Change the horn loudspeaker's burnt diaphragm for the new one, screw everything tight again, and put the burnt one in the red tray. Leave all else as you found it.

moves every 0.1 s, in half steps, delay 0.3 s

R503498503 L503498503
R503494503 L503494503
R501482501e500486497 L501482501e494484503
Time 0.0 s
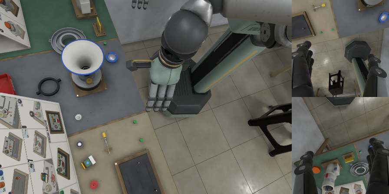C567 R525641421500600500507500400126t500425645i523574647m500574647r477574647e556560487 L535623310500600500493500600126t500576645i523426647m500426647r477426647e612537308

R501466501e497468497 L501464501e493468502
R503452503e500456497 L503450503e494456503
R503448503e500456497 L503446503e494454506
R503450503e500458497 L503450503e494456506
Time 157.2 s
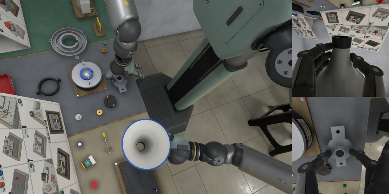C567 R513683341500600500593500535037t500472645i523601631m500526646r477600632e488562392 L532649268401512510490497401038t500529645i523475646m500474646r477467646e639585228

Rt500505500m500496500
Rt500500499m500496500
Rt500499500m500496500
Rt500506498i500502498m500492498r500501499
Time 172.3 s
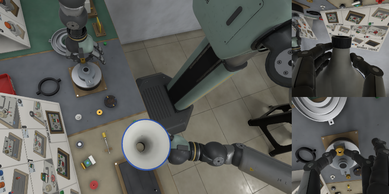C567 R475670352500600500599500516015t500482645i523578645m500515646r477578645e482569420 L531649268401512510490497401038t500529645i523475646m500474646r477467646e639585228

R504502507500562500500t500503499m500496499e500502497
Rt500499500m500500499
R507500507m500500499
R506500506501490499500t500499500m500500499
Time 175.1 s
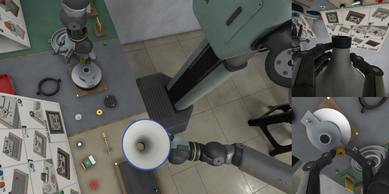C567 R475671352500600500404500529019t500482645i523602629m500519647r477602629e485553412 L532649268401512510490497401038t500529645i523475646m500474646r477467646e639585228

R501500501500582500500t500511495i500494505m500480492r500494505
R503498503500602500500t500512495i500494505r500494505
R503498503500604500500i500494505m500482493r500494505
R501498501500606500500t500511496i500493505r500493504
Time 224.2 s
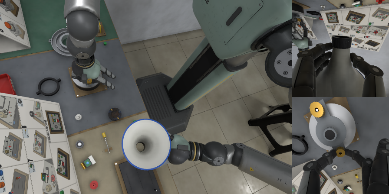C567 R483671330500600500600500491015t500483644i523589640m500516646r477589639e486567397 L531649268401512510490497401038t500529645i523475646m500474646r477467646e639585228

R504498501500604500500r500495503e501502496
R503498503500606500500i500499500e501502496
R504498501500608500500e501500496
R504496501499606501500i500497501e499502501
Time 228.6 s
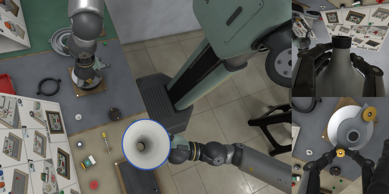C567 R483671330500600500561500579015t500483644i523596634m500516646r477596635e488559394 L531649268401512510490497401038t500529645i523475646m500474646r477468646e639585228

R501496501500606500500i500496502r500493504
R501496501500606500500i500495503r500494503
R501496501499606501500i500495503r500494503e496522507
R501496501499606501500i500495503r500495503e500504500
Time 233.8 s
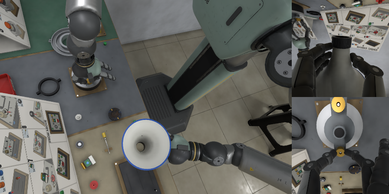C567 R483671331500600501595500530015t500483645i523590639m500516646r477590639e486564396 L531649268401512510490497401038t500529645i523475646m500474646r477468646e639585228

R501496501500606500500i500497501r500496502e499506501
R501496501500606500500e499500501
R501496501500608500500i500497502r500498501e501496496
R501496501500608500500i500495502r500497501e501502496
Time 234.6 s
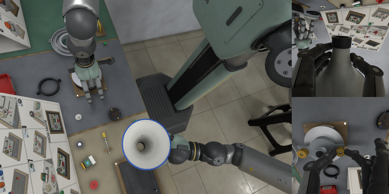C567 R483671331500600500529500404015t500483645i523582644m500515646r477582643e485570398 L532649268401512510490497401038t500529645i523475646m500474646r477468646e639585228

R501496501500606500500
R501496501500598500500t500509497m500487495
R503498503500562500500t500503499i500501500m500495499
Rt500499500m500501500r500501500
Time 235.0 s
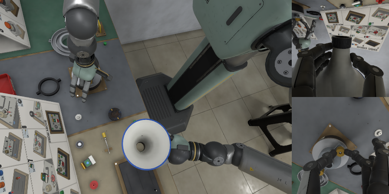C567 R483671331500600500451500413015t500483645i523578645m500515646r477578645e485570398 L531649268401512510490497401038t500529645i523475646m500474646r477468646e639585228

hold
R501498501500490500500t500499500
R501498501500454500500t500499500m500500499e503484491
R502498504500416500500t500497500m500503500
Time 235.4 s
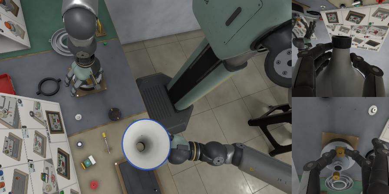C567 R483671331500600500417500444017t500482645i523579645m500517647r477578645e485573399 L531649268401512510490497401038t500529645i523475646m500474646r477468646e639585228

R502498504500396500500t500495500i500508496m500506500r500508496
R502500504499394499500t500494500i500512493r500514492e504474493
R500498503499394499500t500497500i500512492m500503500r500514492 Lm500507498r500505499
R500496503500394500500i500511493r500513491
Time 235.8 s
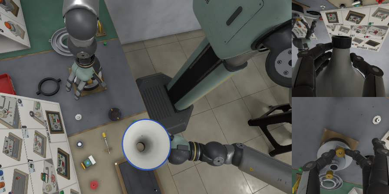C567 R483671330500600500439500420020t500480645i523579645m500518646r477579645e485570398 L531649268401512510490497401038t500529645i523475646m500474646r477468646e639585228

R501498501500394500500i500512491r500511492e510468484
R501500501500394500500i500510492r500508493
R500498503500394500500
R500498503500394500500
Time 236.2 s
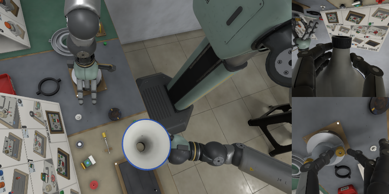C567 R483671330500600500514500401029t500476645i523592638m500523647r477594636e486565397 L532649268401512510490497401038t500529645i523476646m500474646r477468646e639585228

R503498503500394500500r500502499e512468484
R503498503500392500500
R501498501500394500500e507488490
R501498501499394499500e500502500
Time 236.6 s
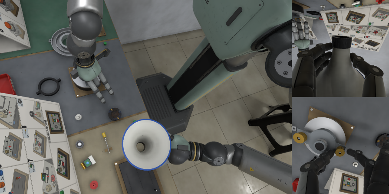C567 R483671330500600501580500440029t500476645i523598633m500523647r477601630e488559393 L532649268401512510490497401037t500529645i523476646m500474646r477468646e639585228

R499498504499394499500e500500500
R500498503500396500500e499502501
R501498501499394501500
R503498503500394500500t500502500i500505496m500498500e500500500
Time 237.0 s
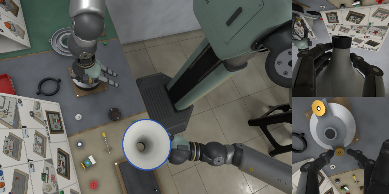C567 R483671330500600501599500516029t500476645i523598633m500523647r477603629e490555391 L532649268401512510490497401037t500529645i523476646m500474646r477468646e639585228

R503498503500394500500t500505500m500495500e499506499
R500500503500402500500e500504497
R500500503500438500500t500505500m500495500
R500498503500478500500t500505500m500495500
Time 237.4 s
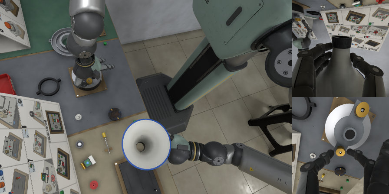C567 R483671330500600500557500582029t500476645i523598633m500523647r477603629e490554391 L532649268401512510490497401037t500529645i523476646m500474646r477468646e639585228

Rt500505500m500495500
Rt500502499m500497499
R503498503499504501500t500506498i500499500m500490496r500497502
R501500501499528501500t500511495i500496503m500482492r500494505
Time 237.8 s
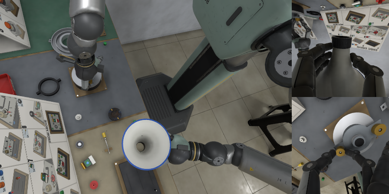C567 R483671330500600501514499599018t500481645i523601630m500518647r477603629e490554391 L531649268401512510490497401037t500529645i523476646m500474646r477468646e639585228

R500500503500556500500t500515493i500494505m500476489r500494505
R500498503500568500500i500494504r500494505
R501498501500570500500t500515493i500496503r500494505
R501498501500572500500t500515494i500497502r500493505
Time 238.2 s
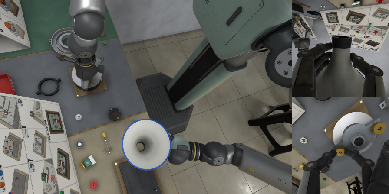C567 R483671330500600500522500597016t500483645i523598633m500516646r477600631e489555392 L532649268401512510490497401037t500529645i523476646m500474646r477468646e639585228

R501496501500570500500r500493504
R501496501499570501500r500494504
R502496504499570501500i500501499r500493504e495516509
R502496504500570500500r500493504
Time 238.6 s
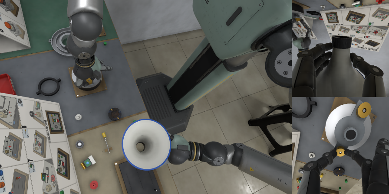C567 R483671330500600501568499573014t500483644i523589640m500516646r477593637e488560394 L531649268401512510490497401037t500529645i523476646m500474646r477468646e639585228

R503496503500570500500r500495502
R503496503500570500500r500497502
R503496503500570500500r500497501
R503496503500568500500e497516503
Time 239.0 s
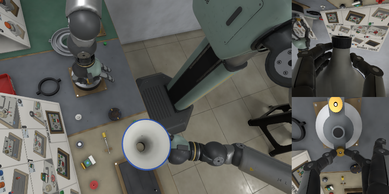C567 R483671330500600500596500529014t500483645i523585642m500515646r477584642e486564396 L531649268401512510490497401037t500529645i523476646m500474646r477468646e639585228

R503496503499568501500
R503496503499570501500r500498501
R503498503500570500500e501502496
R503498503500570500500e501494496
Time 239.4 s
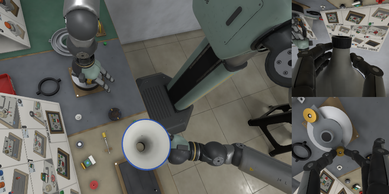C567 R483671330500600501598500478014t500483645i523584643m500515646r477579644e485568397 L531649268401512510490497401037t500529645i523476646m500474646r477468646e639585228

R503498503500570500500
R503498503500570500500e499508501
R503498503500570500500e501496496
R503498503500570500500
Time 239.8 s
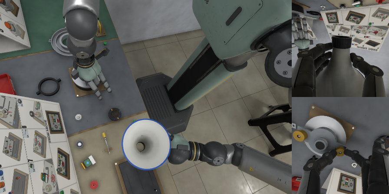C567 R483671330500600500573500432014t500483645i523584643m500515646r477578645e485569398 L531649268401512510490497401037t500529645i523476646m500474646r477468646e639585228

R503498503500570500500e499502501
R503498503499570499500e503490494
R504496501500570500500
R504496501500570500500
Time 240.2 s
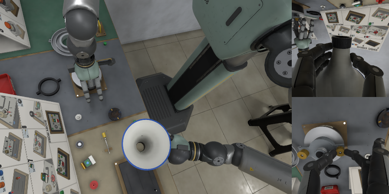C567 R483671330500600500529500404014t500483645i523584643m500515646r477578645e485570398 L531649268401512510490497401037t500529645i523476646m500474646r477468646e639585228

R503498503500566500500e501498496
R503496503500550500500
R503498503500476500500e499508501
hold
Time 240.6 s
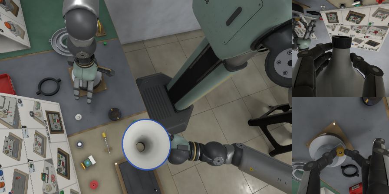C567 R483671331500600500477500403015t500483645i523584643m500515646r477578645e485571398 L531649268401512510490497401037t500529645i523476646m500474646r477468646e639585228

hold
hold
hold
Rt500508497i500502499m500488495
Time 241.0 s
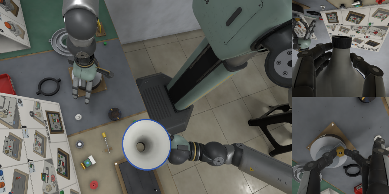C567 R483671331500600500475500403014t500483645i523584643m500515646r477578645e485571398 L532649268401512510490497401037t500529645i523476646m500474646r477468646e639585228

R500498503500498500500t500501500i500501500m500499500
Rt500499500m500501500
R501494501
R500476503500494500500t500499500i500499500m500500499e503476497
R499460504500480500500t500499500i500501500m500501500r500502499e504452501
R497466511499444501500t500495500i500504497m500505500r500507496e506450503
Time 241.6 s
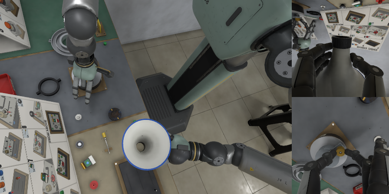C567 R483671331500600500476500403017t500482645i523585643m500517647r477578645e485571398 L532649268401512510490497401037t500529645i523476646m500474646r477468646e639585228

R496484518499410501500i500512492r500514492e504460507
R493494521500396500500i500512492r500514492e500482511
R492496520500394500500i500512491r500513491e502484507
R495500520500394500500i500508494r500511492e504476504
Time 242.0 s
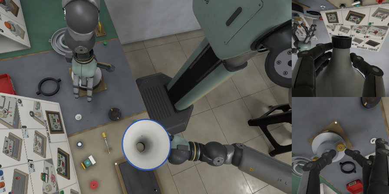C567 R482665331500600500496500400020t500480645i523585642m500519646r477580644e486563399 L532649268401512510490497401037t500529645i523476646m500474646r477468646e639585228

R496498518500392500500t500499500r500509493e506472503
R496498518500394500500i500504496e507472498
R495498520500394500500r500503497e507472501
R495498520499394499500e508472500
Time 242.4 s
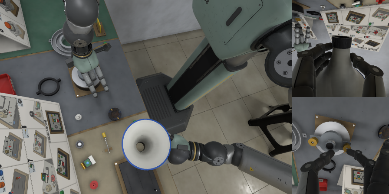C567 R481665335500600500568500427028t500477645i523599633m500522647r477596634e486558401 L531649268401512510490497401037t500529645i523476646m500474646r477468646e639585228

R493498519499394499500r500501499e506480503
R495498517499394501500e497498511
R496500518499392501500e495506514
R495500520500392500500e496504513
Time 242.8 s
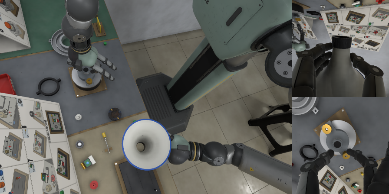C567 R480665339501600500600499498028t500476645i523602629m500522647r477601630e488551402 L532649268401512510490497401037t500529645i523476646m500474646r477468646e639585228

R493498519500392500500e496504513
R496498518500394500500e497502511
R496498518500394500500e496506513
R495498520500392500500e496504516
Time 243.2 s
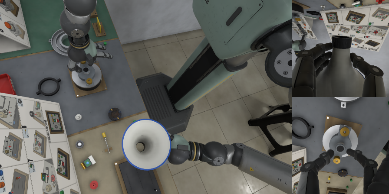C567 R478665342501600500570500571028t500476645i523602629m500522647r477602629e487551405 L531649268401512510490497401037t500529645i523476646m500474646r477468646e639585228

R495500520500392500500e496504516
R495500520500394500500e496504516
R496500518500392500500e498502514
R496498518500392500500e496506516
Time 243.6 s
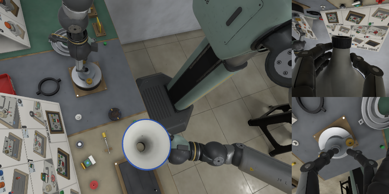C567 R477665346501600500498500600028t500476645i523602629m500522647r477602629e486551408 L532649268401512510490497401037t500529645i523476646m500474646r477468646e639585228

R496500518500394500500e499500513
R496512518500406500500e501496501
R499522516500426500500e501498496
R500526511500458500500e498508493
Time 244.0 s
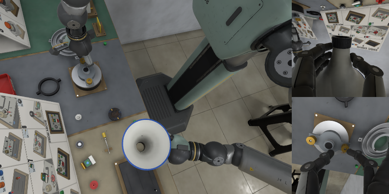C567 R476665350500600501428500569028t500476645i523602629m500522647r477602629e486552411 L532649268401512510490497401037t500529645i523476646m500474646r477468646e639585228

R500526506t500502500m500498500e496514493
R500518503t500506500m500495500e497512494
hold
Rt500506500m500495500
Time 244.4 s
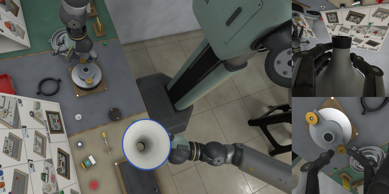C567 R475669353500600501402500521028t500476645i523602629m500522647r477602629e486552411 L532649268401512510490497401037t500529645i523476646m500474646r477468646e639585228

Rt500506500m500495500
R503500503t500506500m500501500
Rt500506498i500499501m500491497r500499501
Rt500511495i500496504m500482493r500497503
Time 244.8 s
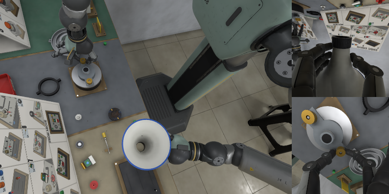C567 R475671353500600501402500521019t500482645i523602629m500519647r477602629e485553411 L532649268401512510490497401037t500529645i523476646m500474646r477468646e639585228

Rt500515492i500494505m500474488r500494505
R500500503499506499500i500494505m500475489r500494505
R501498501499532501500t500517493i500494505r500494505
R501498501500500500500i500494505r500494505
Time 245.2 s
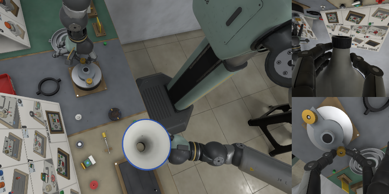C567 R475671353500600501402500521017t500483645i523601631m500518646r477601631e485553411 L532649268401512510490497401037t500529645i523476646m500474646r477468646e639585228

R500498500t500517493i500493505r500493505
Rm500476490r500493504
Rr500493504
Ri500496503r500493504
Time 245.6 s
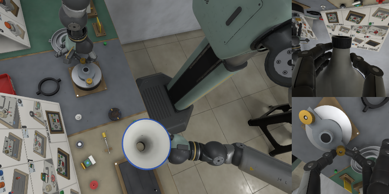C567 R475672353501600501403501523016t500483645i523594637m500517646r477594637e485554412 L531649268401512510490496401037t500529645i523476646m500474646r477468646e639585228

Ri500495503r500493504
R501498499499522501500i500496502r500493504
R501498499499552501500i500500499
R500498497500570503500i500499500
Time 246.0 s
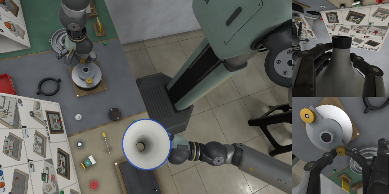C567 R475672353501600501402501522016t500483645i523588640m500517646r477585642e485554411 L531649268401512510490497401037t500529645i523476646m500474646r477468646e639585228

R498498493500576503500i500496502
R499500499500488500500i500494503
hold
hold
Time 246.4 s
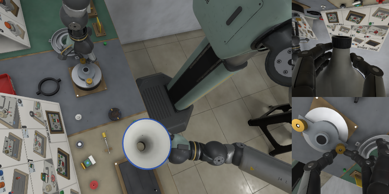C567 R476672354501600502417500556012t500484645i523585642m500513645r477579645e485556413 L532649268401512510490496401037t500529645i523476646m500474646r477468646e639585228

Rt500512495i500497501m500483492
hold
R496496490497504503500
R496494490497528503500
R496494490499554504500
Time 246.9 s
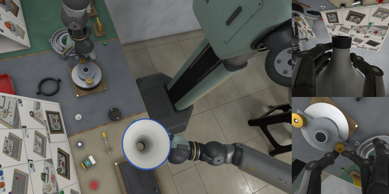C567 R476672355502600503411500546002t500489643i523579644m500509644r477579645e485556413 L531649268401512510490496401037t500529645i523476646m500474646r477468646e639585228

R494494489499566504500
R491494489499566504500m500489494
R499500501500484500500t500512495m500487494
hold
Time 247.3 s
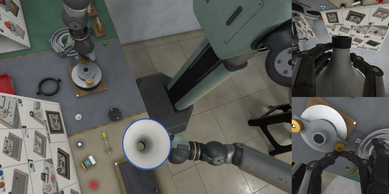C567 R477672356502600503422500563000t500490643i523577645m500504642r477579645e484558414 L532649268401512510490496401037t500529645i523476646m500474646r477468646e639585228

Rt500512495
hold
hold
R502498504500500500500m500486493
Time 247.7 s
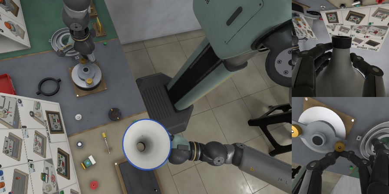C567 R477672356503600504425499567000t500491643i523577645m500504643r477579645e484559414 L532649268401512510490497401037t500529645i523476646m500474646r477468646e639585228

hold
Rt500512495m500485493
hold
Rm500486493
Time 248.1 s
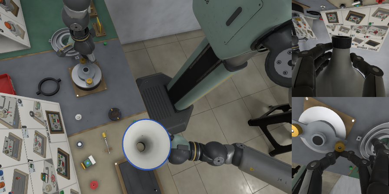C567 R477672356503600504425499566000t500492643i523577645m500504643r477579645e484559414 L532649268401512510490497401037t500529645i523476646m500474646r477468646e639585228

R500498500t500505497i500507497m500493496r500506497
R499498499499498501500t500493500i500514492m500508501r500516490
Rt500484501i500521487m500518503r500517489
Rt500484501m500518503r500513491
R500498503499498499500t500487501i500511492m500516503r500511491
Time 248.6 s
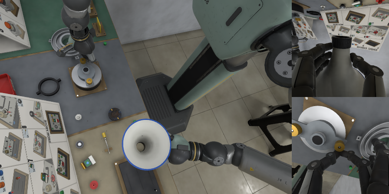C567 R477672356503600504425499567000t500492644i523579645m500504643r477580645e484558414 L532649268401512510490497401037t500529645i523476646m500474646r477468646e639585228

R500498503499496499500t500494501i500506495m500507501
R497498500497486500500
R496496496496476502500
R493494493496472502500
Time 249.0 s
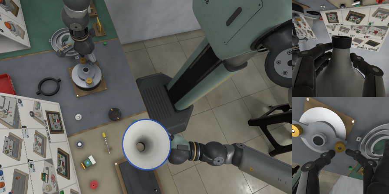C567 R477672355502600503424500565026t500477644i523599632m500521646r477598633e484558415 L532649268401512510490497401037t500529645i523476646m500474646r477468646e639585228

R491494492496470502500m500499500
R493494490494472503500
R494494494496474504500
R496496499499484501500
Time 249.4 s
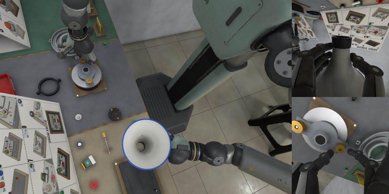C567 R476672355502600502415500553031t500475645i523602630m500524646r477602629e484557414 L532649268401512510490497401037t500529645i523476646m500474646r477468646e639585228

hold
hold
hold
R504500501
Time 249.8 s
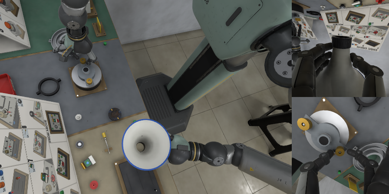C567 R474671353500600499407500537030t500475645i523602629m500523646r477602629e485556414 L532649268401512510490497401037t500529645i523476646m500474646r477468646e639585228

R506500503t500502500m500499500
Rt500506500m500495500
R503500503
Rt500506500m500495500
Rt500506500m500495500
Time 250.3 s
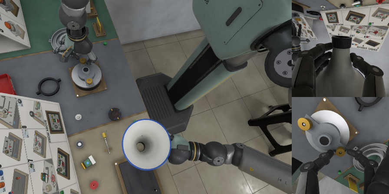C567 R475671353500600500407500537030t500475645i523602629m500523646r477602629e485556414 L532649268401512510490497401037t500529645i523476646m500474646r477468646e639585228

Rt500506500m500499500
Rt500503500m500501500
Rt500506498i500499501m500490497r500499501
Rt500511495i500494505m500480492r500497503
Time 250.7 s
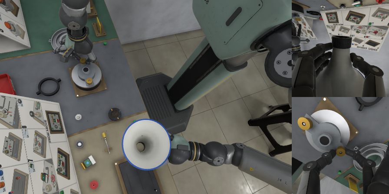C567 R475671353500600500407500537018t500482645i523602629m500518647r477602629e484556414 L531649268401512510490497401037t500529645i523476646m500474646r477468646e639585228

Rt500515493m500474489r500495504
Rt500515493i500494505m500476489r500494505
Rt500516493i500494505m500475489r500494505
Ri500493505m500476489r500494505
Ri500493505r500493505
